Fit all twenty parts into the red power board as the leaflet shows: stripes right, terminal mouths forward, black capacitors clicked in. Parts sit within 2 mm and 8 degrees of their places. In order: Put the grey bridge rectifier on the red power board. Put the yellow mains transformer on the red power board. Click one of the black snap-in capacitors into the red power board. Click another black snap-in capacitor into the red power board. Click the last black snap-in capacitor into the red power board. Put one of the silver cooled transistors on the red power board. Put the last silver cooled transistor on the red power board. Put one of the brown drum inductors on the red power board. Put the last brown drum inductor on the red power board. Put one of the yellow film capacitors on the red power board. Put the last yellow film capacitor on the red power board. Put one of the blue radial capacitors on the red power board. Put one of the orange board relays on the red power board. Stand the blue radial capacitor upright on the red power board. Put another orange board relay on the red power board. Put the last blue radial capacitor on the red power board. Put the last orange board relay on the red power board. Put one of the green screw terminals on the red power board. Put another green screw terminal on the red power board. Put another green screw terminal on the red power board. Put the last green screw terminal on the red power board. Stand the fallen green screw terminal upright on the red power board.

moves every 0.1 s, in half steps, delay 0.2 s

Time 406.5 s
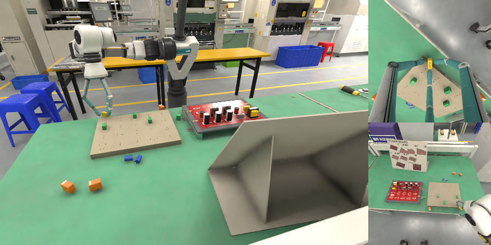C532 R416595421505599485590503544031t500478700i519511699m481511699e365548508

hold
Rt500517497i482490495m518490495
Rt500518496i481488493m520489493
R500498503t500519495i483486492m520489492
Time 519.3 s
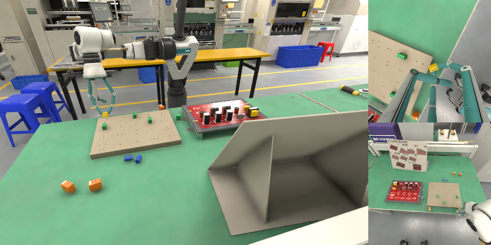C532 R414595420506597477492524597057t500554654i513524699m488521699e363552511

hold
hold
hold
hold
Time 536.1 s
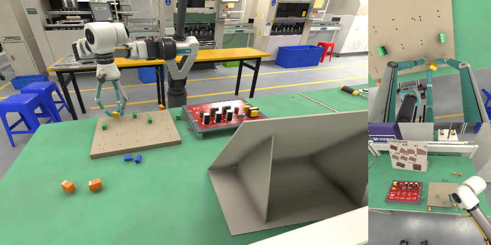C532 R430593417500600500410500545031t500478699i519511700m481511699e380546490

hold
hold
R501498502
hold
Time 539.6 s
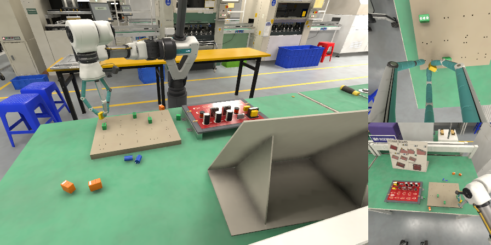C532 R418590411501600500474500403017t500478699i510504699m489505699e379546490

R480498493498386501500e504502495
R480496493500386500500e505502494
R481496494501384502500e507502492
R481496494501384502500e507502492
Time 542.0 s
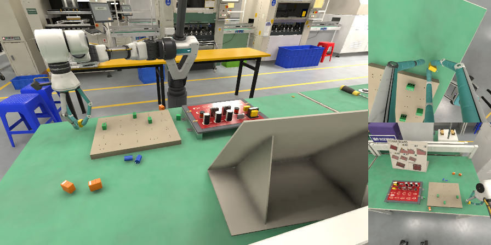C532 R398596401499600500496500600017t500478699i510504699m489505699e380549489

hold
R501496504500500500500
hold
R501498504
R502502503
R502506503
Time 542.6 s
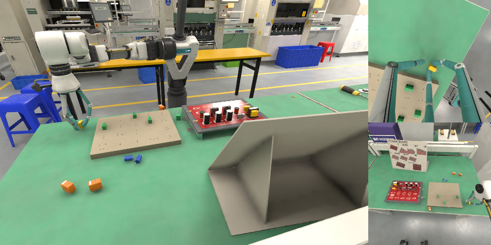C532 R398597401499600500494500600017t500478699i510504699m489505699e380549490

R502508503
R501508504
R501508504
R501506504
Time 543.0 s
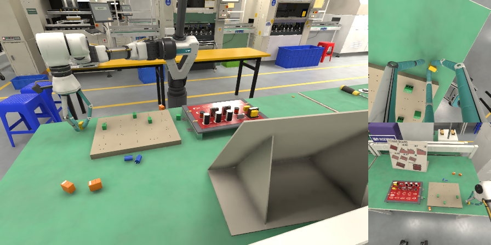C532 R398599401499600500494500600017t500478699i510504699m489505699e379550490

R502504503
R502502503
hold
hold
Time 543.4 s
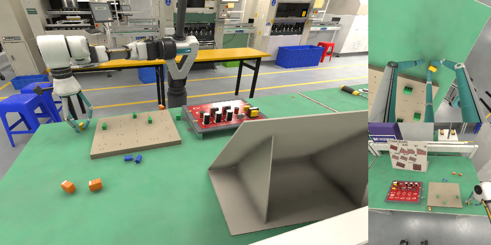C532 R398600402499600500494500600017t500478699i510504699m489505699e379550490

Ri495500499m505499499
Ri498500500m502500500
R501490502t500499500i501500500m499500500
R501480502t500498500i501501500m499501500
R501466502t500497500i502501500m498501500e510484490
R501454504t500497500i502502500m498502500
R501450504500500500500t500499500
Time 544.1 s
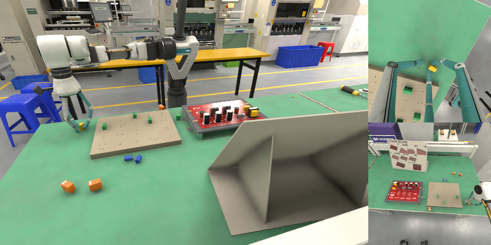C532 R398600401499600500494500600020t500477699i512505699m487505699e379550490

R501454504t500501500i506505500m495504500
R502462503t500502500m495504500
R502470503t500503500
R502480503i502502500
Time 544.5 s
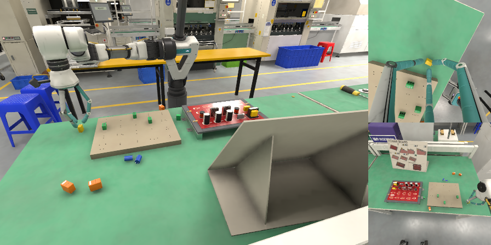C532 R397593402500600500494500600026t500475699i515507699m485507699e380547489

Rm500501500
Rm500501500
R501496502
hold
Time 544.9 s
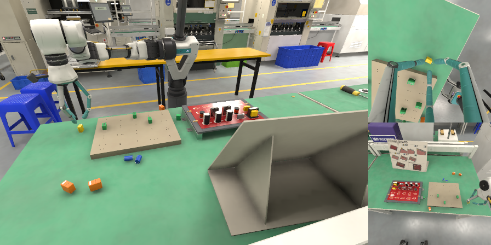C532 R398589402500600500494500600031t500478699i519511699m481510699e381546489

hold
R503480500
R504468495
R505482486500498500500
R505510479501498502500
R503532480
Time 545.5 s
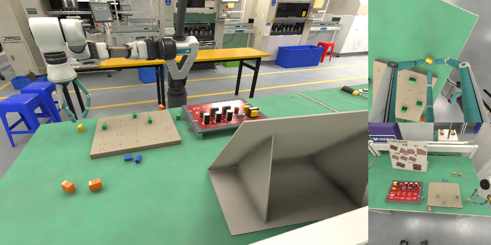C532 R398588401500600500494500600031t500478699i519511699m481511699e382545488

R502536489
R503524498
hold
R502502503
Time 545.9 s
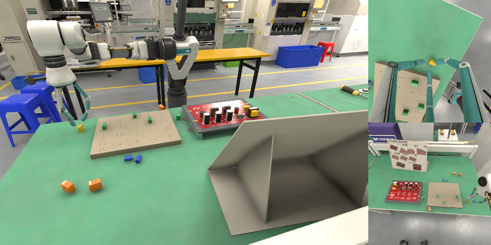C532 R398591398499600501493499600031t500478699i519511699m481511699e385546485

hold
hold
R500510503
R500524503
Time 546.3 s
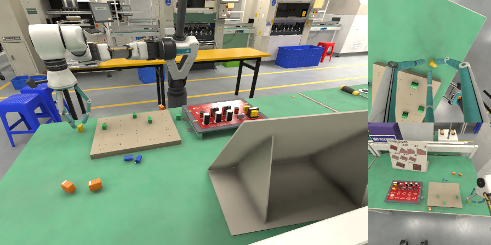C532 R398592398499600501493499600031t500478699i519511699m481511699e384547485

R500532503
R501532502
R502526503
R502520503
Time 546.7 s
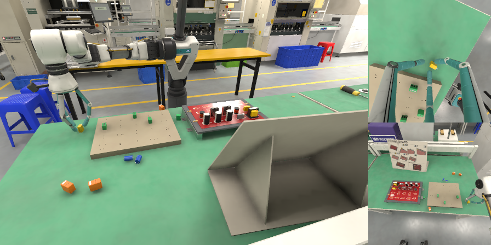C532 R398596398499600501493499600031t500478699i519511699m481511699e384548486

hold
hold
hold
hold
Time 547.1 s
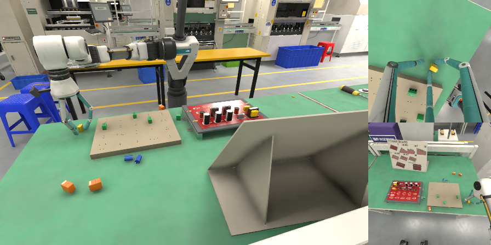C532 R398600398499600501493499600031t500478699i519511699m481511699e383550486

Ri493496499m507496499
hold
Ri493496499m507496499
Ri493496499m507496499
Ri493496499m507496499
Ri493496499m507496499
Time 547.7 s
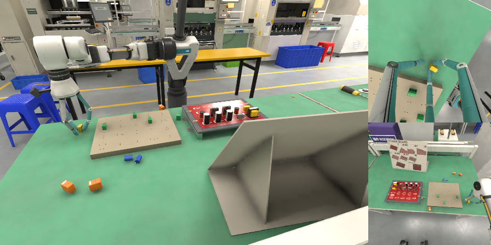C532 R398600398499600501493499600021t500478699i513507698m487507698e383550486

Ri492497498m508497498
Ri492499498
Rm507499498
hold
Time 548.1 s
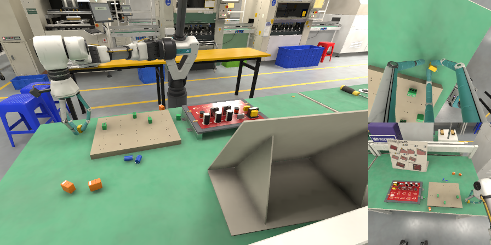C532 R398600398499600501493499600017t500478699i511504699m489504699e383550486

hold
R502484503500504503500
R504470502498512507500
R512456499493528515500e513482491
R518448494488546524500
R529452486482564533500
R541458478477578539500
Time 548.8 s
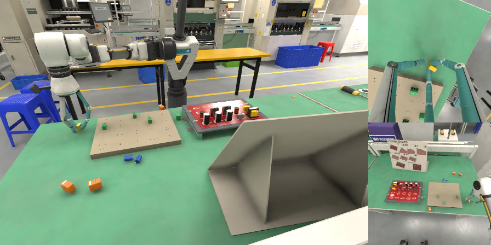C532 R398597397496600500499500600017t500478699i511504699m489504699e383548486

R549472472469584542500
R554480468462586543500
R554492468454584541500e560504454
R554498465448582541500e564494458
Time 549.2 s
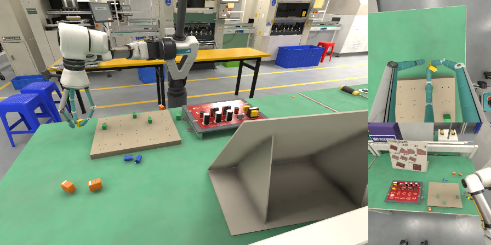C532 R402590394475597494536515592017t500478699i511504699m489504699e389546482

R554502465446576537500e568496458
R551502465445568533500e573492457
R548506467448558528500e572496460
R543510471455546523500e565498467
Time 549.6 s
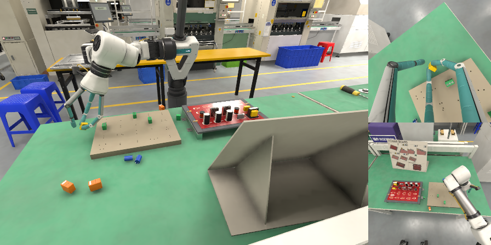C532 R409589387450585487565548560017t500478699i511504699m489504699e398545475

R532516479466532515500e548510475
R521522487477518509500
R513522498
R511514502496504498500
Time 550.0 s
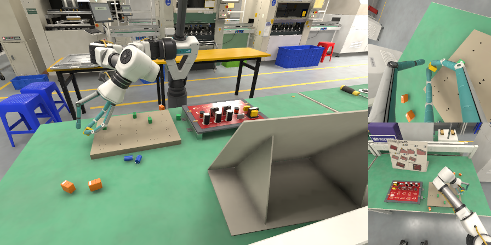C532 R415590382434573483569568525017t500478699i511504699m489504699e408544470

R511502505505502479500
R508492504510500460500
R502488503514500445500
R498488504516500437500
